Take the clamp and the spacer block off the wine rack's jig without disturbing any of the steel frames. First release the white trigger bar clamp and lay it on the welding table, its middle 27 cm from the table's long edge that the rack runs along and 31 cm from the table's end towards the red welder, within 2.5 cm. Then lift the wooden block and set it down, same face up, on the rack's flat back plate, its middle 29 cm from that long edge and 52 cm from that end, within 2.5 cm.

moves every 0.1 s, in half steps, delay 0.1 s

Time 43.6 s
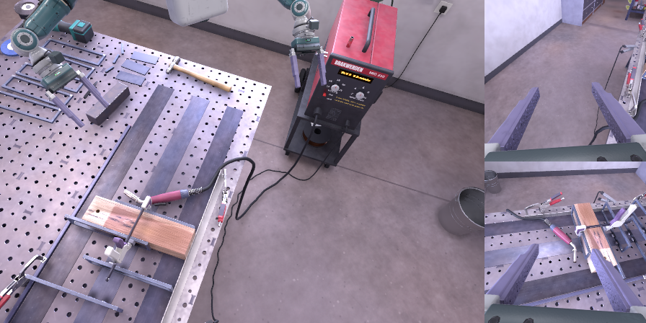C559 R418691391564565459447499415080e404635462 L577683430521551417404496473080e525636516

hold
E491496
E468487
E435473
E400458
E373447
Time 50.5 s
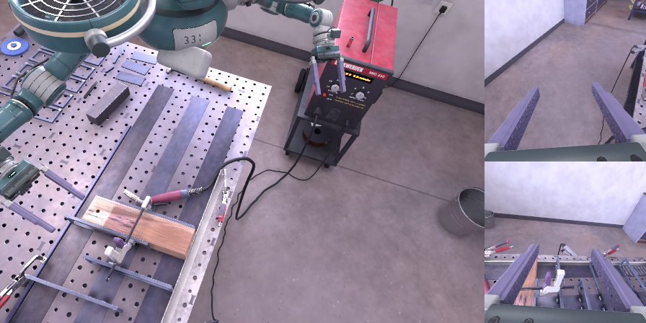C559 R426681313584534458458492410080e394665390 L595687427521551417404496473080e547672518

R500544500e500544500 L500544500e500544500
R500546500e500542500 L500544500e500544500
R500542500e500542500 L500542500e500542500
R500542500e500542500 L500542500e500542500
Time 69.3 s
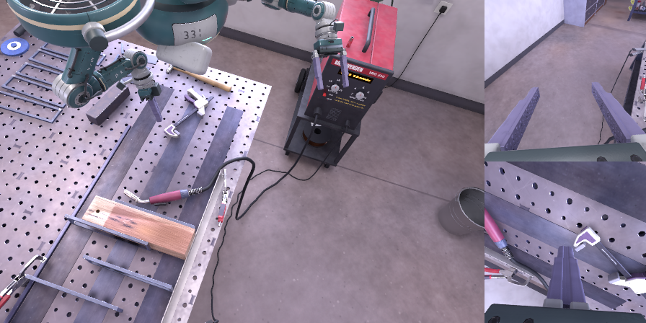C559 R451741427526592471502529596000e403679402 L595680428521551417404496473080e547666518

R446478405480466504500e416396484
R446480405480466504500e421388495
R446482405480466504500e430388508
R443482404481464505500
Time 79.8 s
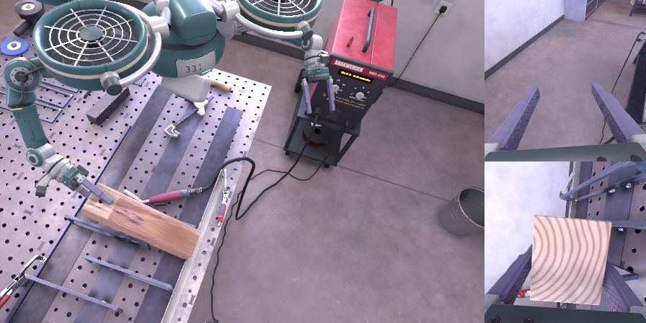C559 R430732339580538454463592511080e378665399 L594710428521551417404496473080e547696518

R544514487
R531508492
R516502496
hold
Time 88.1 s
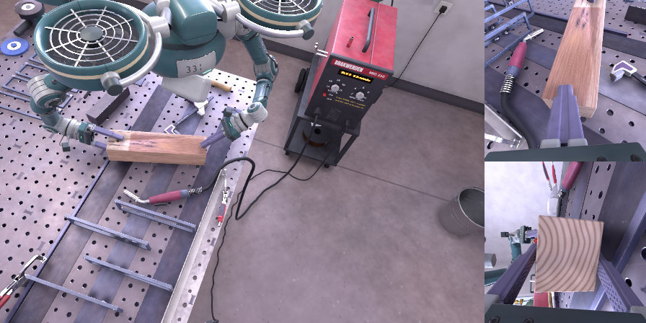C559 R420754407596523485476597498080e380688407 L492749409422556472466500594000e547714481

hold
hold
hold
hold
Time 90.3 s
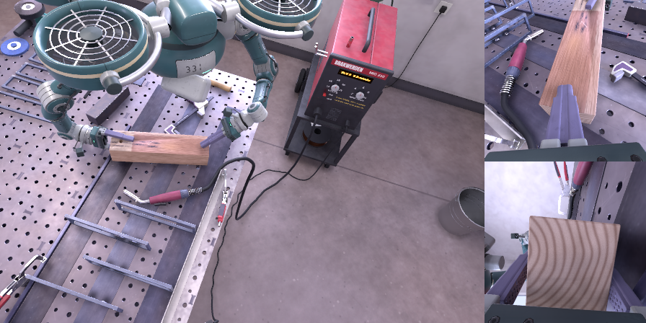C559 R431754407599510486490599499080e384694408 L492748409422555471466501594000e547714481

hold
R501500502501500502490
R501500502500500504490
R501500502500500504490
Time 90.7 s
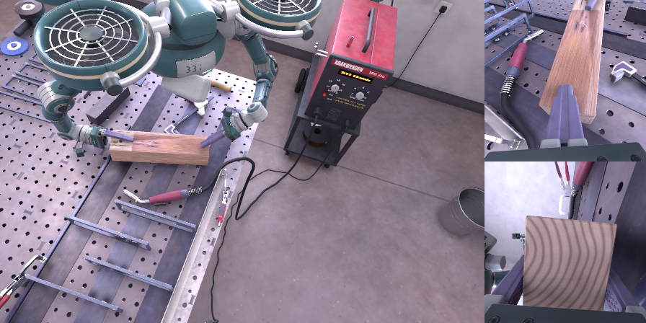C559 R431754407599509486491600499074e385695408 L492748409422555471466501594000e547714481

hold
L500514504
L500510504
L500508504
L499504503
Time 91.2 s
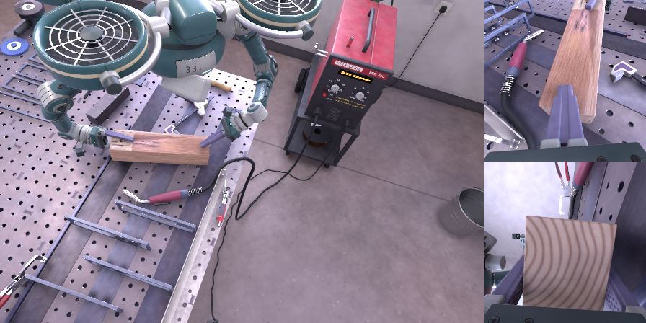C559 R431754407599509486491600499074e384695408 L492748409422556471466500594000e547714481

R504502500 L503502503
R511502500 L512502502
R519504499 L520502501501500497500
R523502499 L522502500
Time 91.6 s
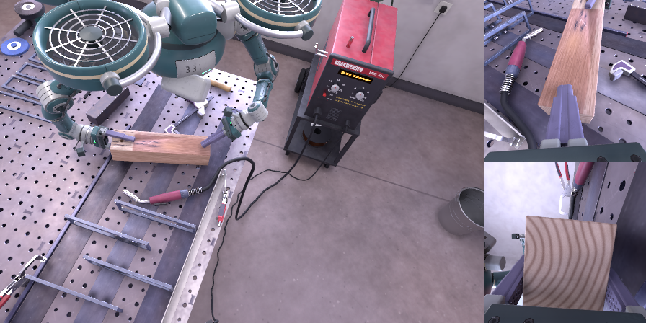C559 R433754407599509486491600499074e384694408 L493748409422557472466500594000e547714481

R523502498 L521502498
R521502498 L521502498
R514504499 L517506500
R509502501 L511512500
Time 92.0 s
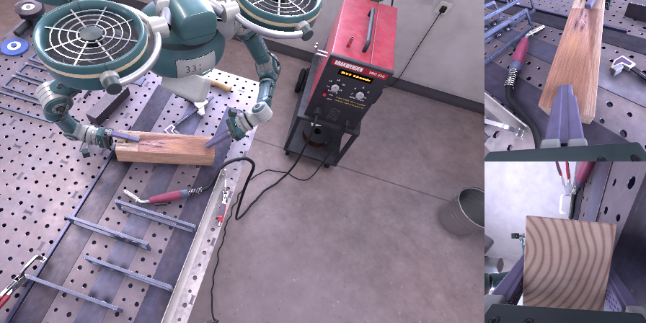C559 R437754407599509486491600499074e384694407 L497748409423557472466500594000e549713481

L504516500
hold
hold
hold
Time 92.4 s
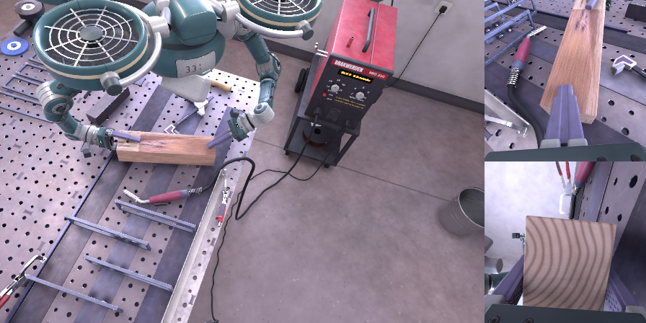C559 R437754407599509486491600499074e385694406 L498748409422556471466500594000e549713481

R502502499499502503514
hold
hold
hold
hold
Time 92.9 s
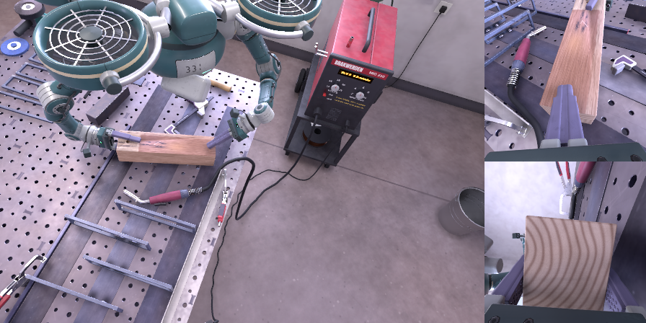C559 R437754407599509486491600499074e385694407 L498748409422556471466500594000e549713481

hold
R500498500501500502500
hold
hold
hold
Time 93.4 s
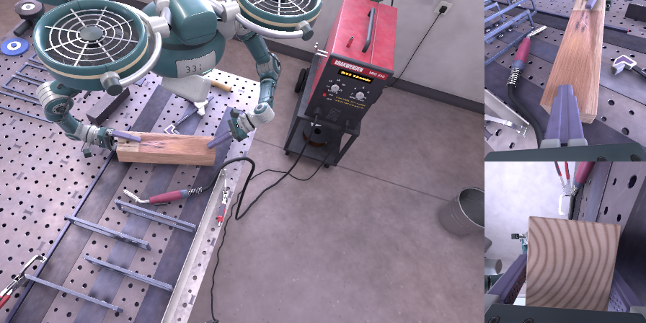C559 R438754407599509486490600500080e385694406 L498748409422556471466500594000e549713481

R485502500499500503500
R470502501500500504500
R457504500500500506500
R452504499
R452504499498500507500
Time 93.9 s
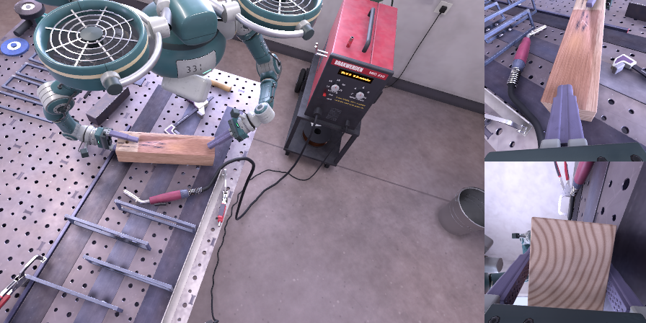C559 R434754406598510486490600499080e384694407 L498749409422556471466500594000e549713481

R458502502498500507500
R460502501
R462502502500500506500
R464502501500500506500
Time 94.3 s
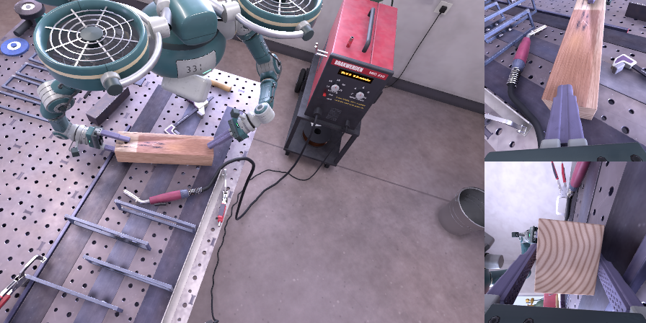C559 R427755406598512486488599499080e384695409 L498749409422556471466500594000e549713481

R462504502499500509500 L495514504
R464504501499500509500
R464504501499500509500
R460502503500500511500
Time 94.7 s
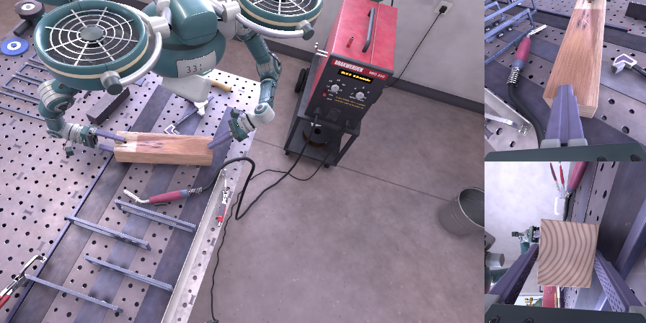C559 R423755406598514485486599499078e384695410 L498749409422556472466500594000e549713481

R460500503 L495516504
R465498503499500509500
R475494501498500507500
R480494499
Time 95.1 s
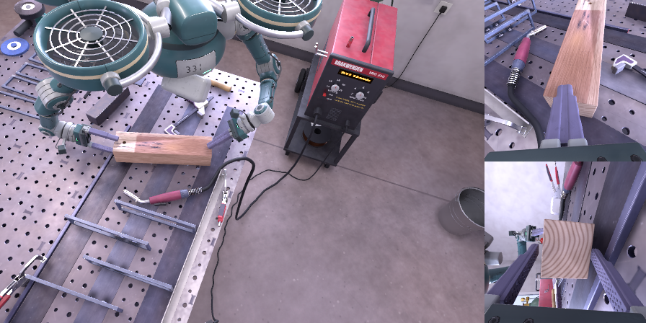C559 R416755407597518486482598499080e383694411 L498749408422556471466500594000e549713481

hold
hold
hold
R501500502
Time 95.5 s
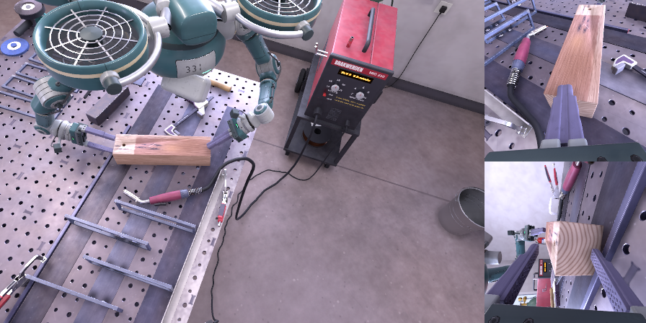C559 R414754406597520485479598499080e382693411 L498749408422556471466501594000e549713481

R501498502 L500510506503500497540
R496486501 L503492507503500497540
R491470504 L507470508503500497540
R482450503 L525440509501500497540
R474436504 L544426515499500498540
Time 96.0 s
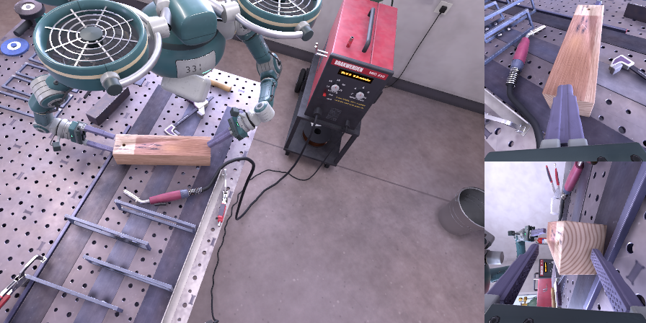C559 R413751407597520485479598499080e380690409 L498747410423557472466500594002e550712482

R467430504 L547432516500500500540
R465430505 L536448514500502500540
R470442505 L518472508500502500540
R478456504 L508488503500500500540
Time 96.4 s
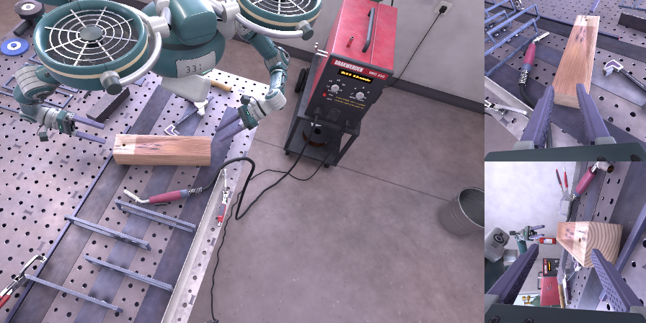C559 R407738408597521485479598499080e377678407 L507734412423558472466500594038e557707484

R488476503 L500498500501500502533
hold
hold
hold
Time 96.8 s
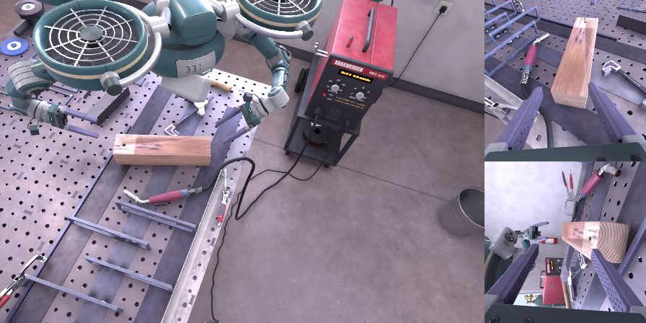C559 R404732408597521485479598499080e376674406 L507732413423557472466500594074e558706484

hold
hold
hold
hold
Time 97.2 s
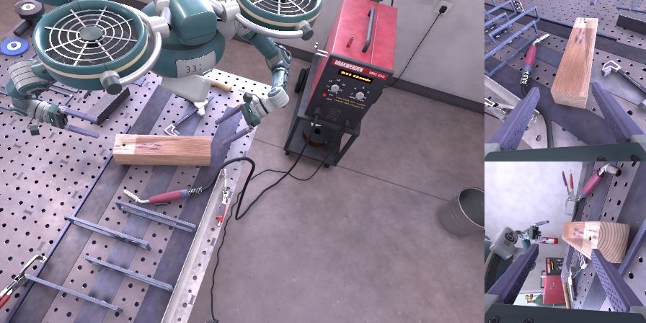C559 R404732408597520485479598499080e376674406 L507732413423557472466500594080e558706484

hold
hold
hold
hold
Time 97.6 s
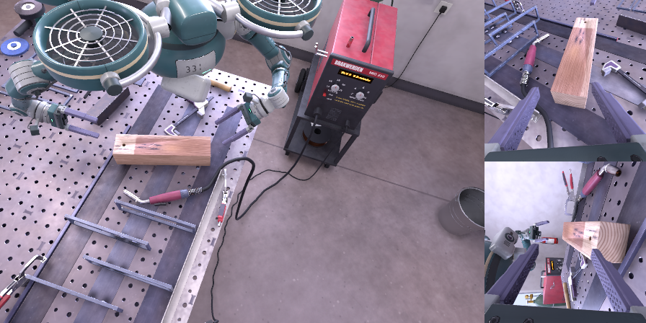C559 R404732408597520485479598499080e376674406 L507732413423557472466500594080e558706484

done
